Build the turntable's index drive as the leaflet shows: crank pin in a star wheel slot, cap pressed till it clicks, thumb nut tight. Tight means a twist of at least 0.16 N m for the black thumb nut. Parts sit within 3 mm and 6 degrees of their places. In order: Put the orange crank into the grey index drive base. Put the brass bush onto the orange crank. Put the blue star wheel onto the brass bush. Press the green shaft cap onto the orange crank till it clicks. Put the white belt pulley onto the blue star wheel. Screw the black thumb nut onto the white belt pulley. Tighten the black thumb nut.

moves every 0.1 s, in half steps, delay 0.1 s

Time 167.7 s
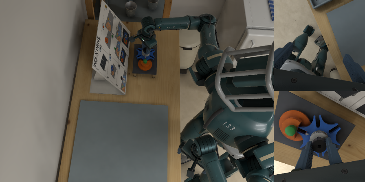C562 R516840491499600500444500583028e590796503 L559795329501600500423501564110e584747259

R500502500
R500500500500498500514
R500500500500498500513
hold
hold
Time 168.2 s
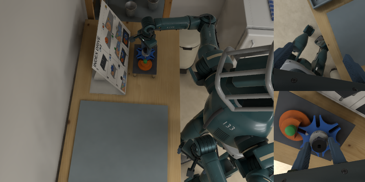C562 R516840491499600500443500582041e590796503 L559795329501600500423501564110e584747259

R500500500500496500500
R500500500500478500500e500504498
R500500500500454500500
R498500500500428500500e502494502
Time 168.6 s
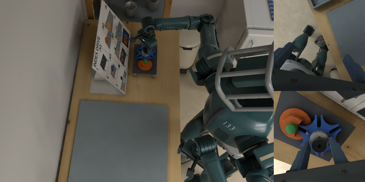C562 R516840491499600499435500576041e590796503 L559795329501600500423501564110e584747259

R498500500500408500500
R500500500500400500500e502490502
R502500500500398500500
R500500500500398500500e502492502
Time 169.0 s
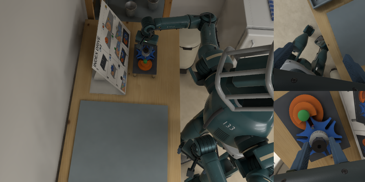C562 R517840491500600499402500521041e590794504 L559795329501600500423501564110e584747259

R500500500500398500500
R498500500500398500500e500492502
R500500500500398500500
R500500500500398500500e500492502
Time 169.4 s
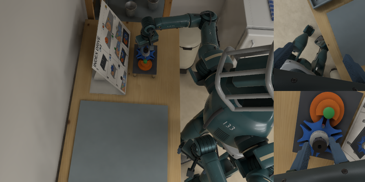C562 R517840491501600499413500450041e591791504 L559795329501600500423501564110e584747259

R502500498500398500500
R500500498500398500500e500494502
R500500500500398500500
R500500500500398500500e500494500
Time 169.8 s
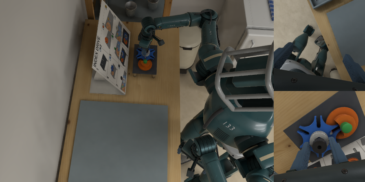C562 R518840491501600500469500405041e591789505 L559795329501600500423501564110e584747259

R500500500500398500500
R500500500500398500500e500494502
R500502500500398500500
R500500500500396500500e500496500
